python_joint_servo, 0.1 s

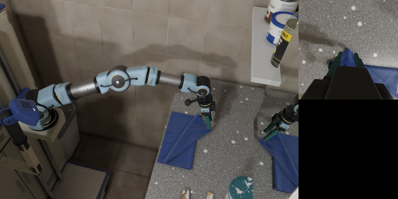R joints 66 67 -28 36 24 65 7, 369 -910 975, 1 -29 -96, -100 -3 0, 38. Torso joints 679. Camera -525 -834 2045, 66 17 -73, 26 -97 1
arm.servo_j([1.148, 1.162, -0.497, 0.625, 0.425, 1.132, 0.116])
arm.gripper.move(0.038)
torso.move(0.679)

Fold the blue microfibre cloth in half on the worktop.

arm.servo_j([1.149, 1.164, -0.494, 0.630, 0.425, 1.125, 0.109])
